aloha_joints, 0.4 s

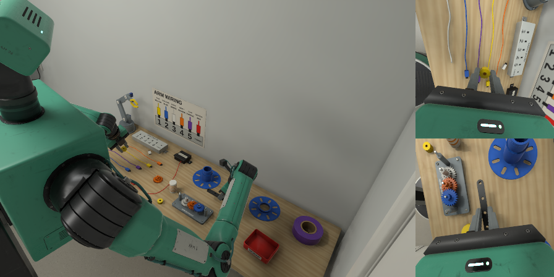R joints 32 15 -30 75 -129 90 -73, 624 -120 66, -6 41 -91, 99 14 -1, 15. L joints 29 70 -63 119 -146 66 149, 479 400 109, 38 14 -92, 93 -1 38, 25. Torso joints 790. Base. Camera -59 -610 970, 61 53 -59, 68 -73 5
[0.514, 1.226, -1.096, 2.071, -2.551, 1.145, 2.597, 0.22, 0.559, 0.263, -0.520, 1.305, -2.257, 1.578, -1.270, 0.13, 0.790, 0.000, 0.000, 0.000]

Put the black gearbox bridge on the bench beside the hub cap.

[0.515, 1.226, -1.095, 2.072, -2.550, 1.146, 2.597, 0.11, 0.542, 0.239, -0.525, 1.193, -2.282, 1.486, -1.346, 0.06, 0.790, 0.000, 0.000, 0.000]
